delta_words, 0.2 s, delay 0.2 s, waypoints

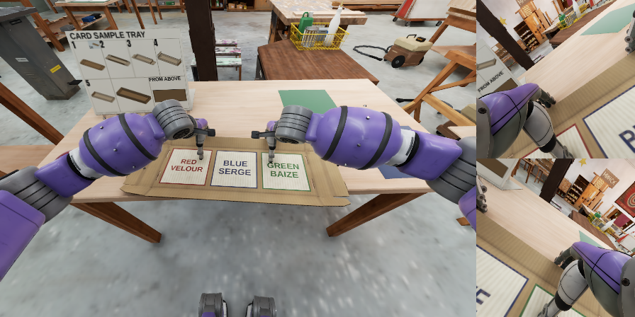R 113 417 386, 0 100 5, 5 -5 100, 84, tips 15 -12 123, 25 86 128, 2 90 129, -18 85 124. L -122 418 398, 1 100 3, -6 3 -100, 96, tips 15 10 123, 21 -102 125, 4 -103 126, -13 -103 122. Base. Camera 1273, 0 78 62, 100 0 0

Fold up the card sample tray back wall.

R right 1 down 8 near 3 tipaway 0 close 16t502506502i499490500m500497500r502488499 L down 7 near 1 tipaway 1 close 13t503495502i501501500m500501500r500500500 B500500500
